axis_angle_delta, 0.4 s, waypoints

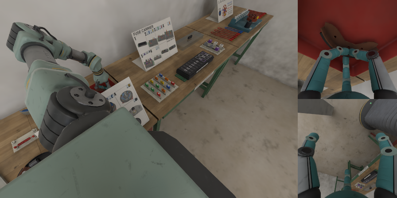R 362 -404 458, 0 0 -100, 0 100 0, 142, tips 0 -82 147, 71 41 147, -71 41 147. L 227 684 34, 6 6 -100, -97 26 -4, 7, tips 0 11 143, 8 1 142, -11 -11 146. Base. Head 48 54. Camera 72 56 676, 39 44 -81, 74 -67 0

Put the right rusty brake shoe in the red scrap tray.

right position: -0.1 0.0 0.0; rotation: 0.99 -0.07 -0.09 0.1
left position: 0.0 0.0 0.8; rotation: 0.89 -0.43 0.14 0.4; gripper: 0.8; thumb: 0.0 0.0 0.0; index: 0.1 -0.2 0.0; middle: -0.2 0.0 -0.1
base: 0.0 0.0 0.0
